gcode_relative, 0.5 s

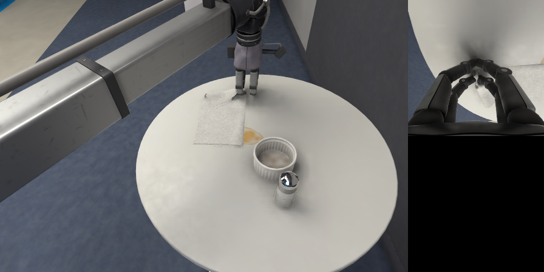R 695 745 19, 0 0 -100, -21 -98 0, 0, tips 18 -5 147, 18 5 148, -18 8 148, -18 -7 147. Camera 629 147 492, -9 67 -74, 99 2 -10

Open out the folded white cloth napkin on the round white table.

G91 G1 X2.0 Y8.9 Z0.1
M100 (thumb) 0.0 -11.7 3.5
M100 (index) 0.0 14.9 5.8
M100 (middle) 0.0 13.3 4.7
M100 (ring) 0.0 -12.9 5.5
